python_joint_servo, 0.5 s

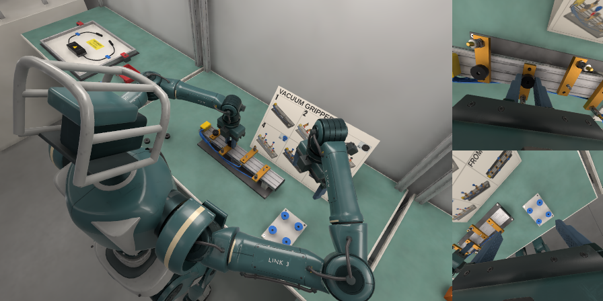R joints 118 71 -95 109 -74 108 -107, 386 -350 276, 0 0 -100, -55 -83 0, 110. L joints 91 11 -96 81 -88 84 62, 477 -9 97, 0 -1 -100, -14 -99 1, 25. Torso joints 418. Base. Camera -68 -392 923, 48 36 -80, 60 -80 0
right.servo_j([2.068, 1.245, -1.657, 1.899, -1.292, 1.879, -1.865])
right.gripper.move(0.110)
left.servo_j([1.582, 0.187, -1.676, 1.419, -1.542, 1.466, 1.090])
left.gripper.move(0.025)
torso.move(0.418)
base.move(0.000, 0.000, 0.000)

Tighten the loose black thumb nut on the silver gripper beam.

left.servo_j([1.573, 0.188, -1.664, 1.423, -1.560, 1.471, -0.124])
left.gripper.move(0.000)
